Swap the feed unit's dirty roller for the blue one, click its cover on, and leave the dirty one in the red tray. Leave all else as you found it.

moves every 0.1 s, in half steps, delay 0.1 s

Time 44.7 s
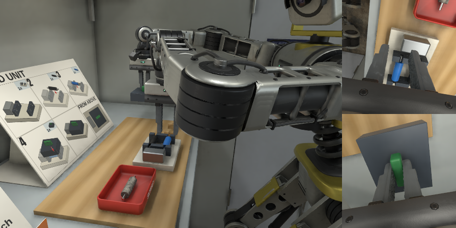C519 R477560490500600500401500516013e547509507 L503564387500600500401499516031e516521319

L500498428
L501496432e537492443
L503496437
L501498448
L500500459
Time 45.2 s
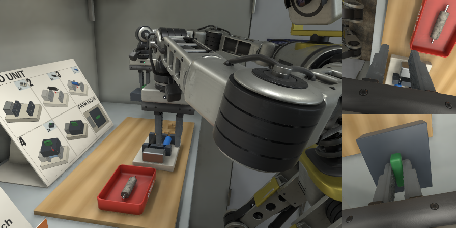C519 R477560490500600500401500516013e547509507 L503563368500600500401500516031e526521303

L499498471
L500498484
L500498494
L501500498
hold
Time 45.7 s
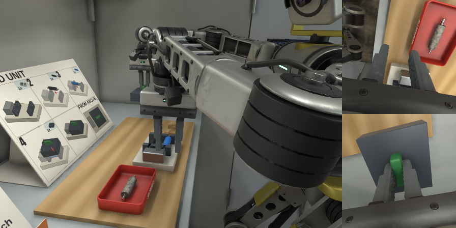C519 R477561490500600500401500516013e547509507 L503562363500600500401500516031e531521298

hold
R500500494
R502500485
R506500474
R509498463
R513498447
